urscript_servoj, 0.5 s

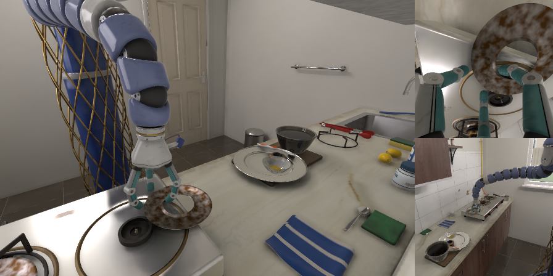R joints 91 28 -30 -4 -12 -23 31, 603 -741 119, -5 -9 -99, 55 -83 5, 62, tips 0 -39 146, 34 19 147, -33 19 147. Torso joints 787. Camera 804 -1094 433, -16 91 -39, 98 17 -1
servoj([1.5880, 0.4881, -0.5309, -0.0731, -0.2164, -0.4098, 0.5331])
rq_move(144)
set_thumb([0.000, -0.039, 0.146])
set_index([0.034, 0.019, 0.147])
set_middle([-0.033, 0.019, 0.147])
set_torso([0.787])

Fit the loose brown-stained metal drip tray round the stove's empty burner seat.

servoj([1.5713, 0.4846, -0.5179, -0.0751, -0.2258, -0.4044, 0.5302])
